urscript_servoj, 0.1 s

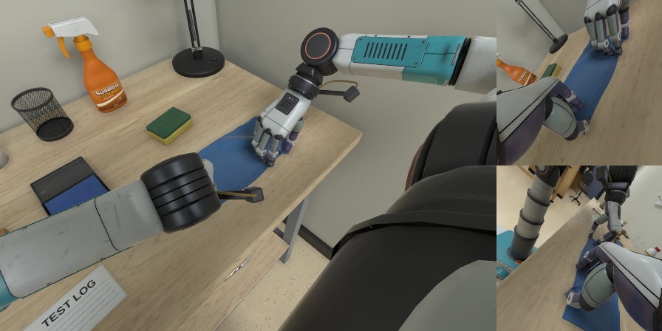R joints -31 77 17 104 118 -73 -89, 314 -385 18, 0 8 -100, 4 100 8, 47, tips 15 17 122, 21 80 123, 4 80 123, -13 81 119, -28 82 106. L joints 66 4 -95 113 28 -84 74, 336 -194 16, 0 0 -100, -82 58 0, 20, tips 15 -30 122, 21 -65 123, 4 -65 122, -13 -66 120, -28 -68 107. Torso joints 453. Camera 92 -55 457, 44 -45 -78, -72 -69 0
servoj([-0.5359, 1.3402, 0.3046, 1.8212, 2.0586, -1.2695, -1.5541]) # right
rq_move(125) # right
set_thumb([0.015, 0.017, 0.122]) # right
set_index([0.021, 0.080, 0.123]) # right
set_middle([0.004, 0.080, 0.123]) # right
set_ring([-0.013, 0.081, 0.119]) # right
set_little([-0.028, 0.082, 0.106]) # right
servoj([1.1497, 0.0613, -1.6508, 1.9717, 0.4906, -1.4712, 1.2995]) # left
rq_move(201) # left
set_thumb([0.015, -0.030, 0.122]) # left
set_index([0.021, -0.065, 0.123]) # left
set_middle([0.004, -0.065, 0.122]) # left
set_ring([-0.013, -0.066, 0.120]) # left
set_little([-0.028, -0.068, 0.107]) # left
set_torso([0.453])

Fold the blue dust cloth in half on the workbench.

servoj([-0.5300, 1.3378, 0.3018, 1.7959, 2.0657, -1.2854, -1.5755]) # right
rq_move(118) # right
set_thumb([0.014, 0.015, 0.122]) # right
set_index([0.021, 0.079, 0.123]) # right
set_little([-0.027, 0.082, 0.107]) # right
servoj([1.1467, 0.0618, -1.6544, 1.9681, 0.4854, -1.4665, 1.2999]) # left
rq_move(195) # left
set_thumb([0.016, -0.028, 0.123]) # left
